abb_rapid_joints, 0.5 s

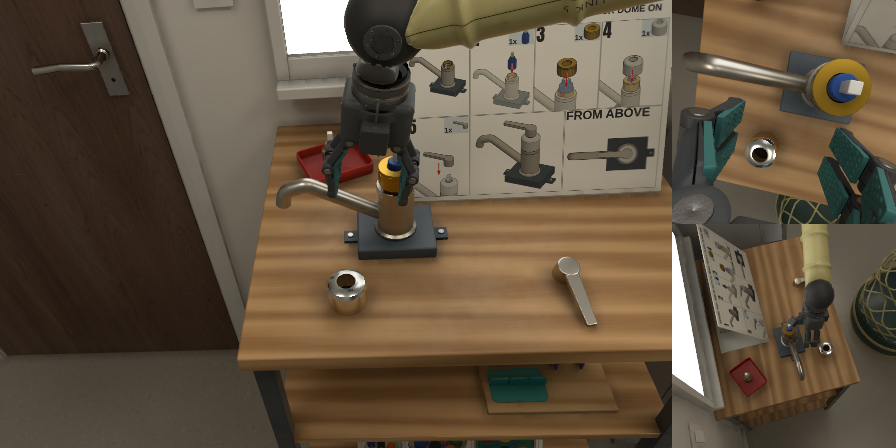R joints 126 21 59 93 118 68 87, 789 17 999, 15 6 -99, -44 -89 -12, 80. Torso joints 505. Camera 272 209 1450, 70 -19 -69, -33 -94 -7
MoveAbsJ [126.4,20.9,59.1,93.1,118.1,67.6,86.7], vmax, fine, tool0;
g_MoveTo 79.8;
Set_torso [505.1];

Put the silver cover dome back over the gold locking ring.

MoveAbsJ [124.5,21.0,60.2,106.0,98.0,54.3,60.6], vmax, fine, tool0;
